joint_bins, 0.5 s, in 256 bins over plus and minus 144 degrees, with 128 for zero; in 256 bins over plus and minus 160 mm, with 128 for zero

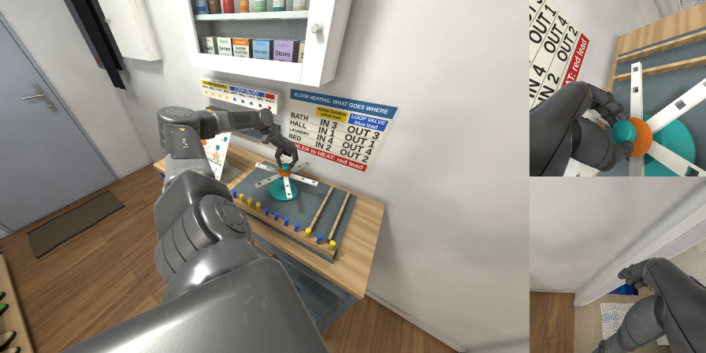R joints 126 23 -75 55 -99 101 -149, 541 -176 609, -1 0 -100, 100 0 -1, 96, tips 15 -12 123, 21 106 124, 4 106 125, -13 107 122, -28 104 102. L joints 41 95 -55 77 128 -54 -58, 373 600 174, 0 1 -100, -89 46 0, 24, tips 16 -27 124, 25 -65 125, 7 -66 126, -10 -43 56, -22 -42 51. Torso joints 396. Base. Head 65 40. Camera 28 79 637, 32 69 -65, 90 -43 0

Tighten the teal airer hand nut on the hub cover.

128 128 128 128 128 128 128 255 128 128 128 128 128 128 128 128 128 128 128 128 128 128 128 139 112 134 107 115 95 99 63 126 155 138 130 115 132 129 113 134 128 128 128 128 128 128 128 128 128 128 128 128
